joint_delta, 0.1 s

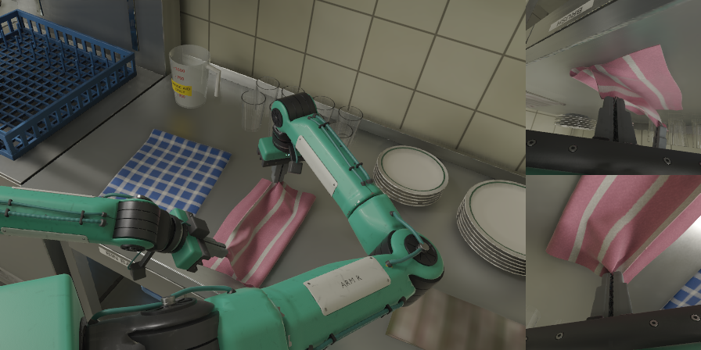R joints 39 71 -33 92 74 -91 12, 565 -571 70, 13 0 -99, 0 100 0, 2. L joints 82 -15 -100 89 57 -40 34, 390 -387 70, 8 -73 -68, 99 10 1, 2. Torso joints 616. Camera -153 -229 831, 66 -28 -69, -31 -95 9

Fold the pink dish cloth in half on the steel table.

R516477491478488484494502 L500504495494515504485502
